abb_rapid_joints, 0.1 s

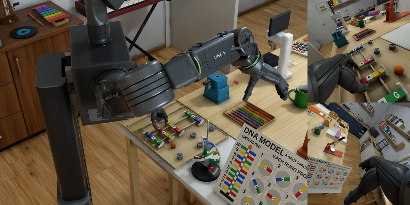R joints -7 126 25 120 102 -56 48, 461 -274 607, 0 0 -100, 100 0 0, 81, tips 13 -10 103, 18 89 104, 3 89 105, -11 90 102, -24 88 86. L joints -37 45 -14 101 -20 -22 100, 286 338 58, 16 -30 -94, -88 -48 0, 27, tips 13 -12 105, 13 -66 106, 5 -36 62, -8 -34 55, -18 -33 50. Torso joints 900. Base. Camera 28 -1148 1266, 12 80 -58, 98 -18 -4
T_ROB_R: MoveAbsJ [-7.2,126.4,24.7,120.0,102.0,-56.4,47.8], vmax, fine, tool0;
T_ROB_R: g_MoveTo 80.6;
T_ROB_R: Set_thumb [12.6,-10.3,103.3];
T_ROB_R: Set_index [17.7,89.0,104.3];
T_ROB_R: Set_middle [3.3,89.5,105.3];
T_ROB_R: Set_ring [-10.5,89.9,102.2];
T_ROB_R: Set_little [-23.7,87.8,85.8];
T_ROB_L: MoveAbsJ [-37.0,45.0,-14.0,100.6,-20.1,-22.1,99.8], vmax, fine, tool0;
T_ROB_L: g_MoveTo 26.6;
T_ROB_L: Set_thumb [12.6,-11.9,104.5];
T_ROB_L: Set_index [13.1,-66.0,105.6];
T_ROB_L: Set_middle [4.8,-36.1,61.8];
T_ROB_L: Set_ring [-8.0,-33.7,55.1];
T_ROB_L: Set_little [-18.0,-32.8,49.8];
Set_torso [900.0];
Set_base [0.0,0.0,0.0];

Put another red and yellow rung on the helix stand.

T_ROB_L: MoveAbsJ [-36.5,44.3,-14.3,99.6,-20.5,-21.7,99.6], vmax, fine, tool0;
T_ROB_L: g_MoveTo 24.7;
T_ROB_L: Set_thumb [12.6,-14.4,104.5];
T_ROB_L: Set_index [13.1,-63.6,105.6];
T_ROB_L: Set_middle [4.7,-36.1,61.9];
T_ROB_L: Set_little [-17.8,-32.8,49.9];
Set_base [0.1,-0.1,0.0];
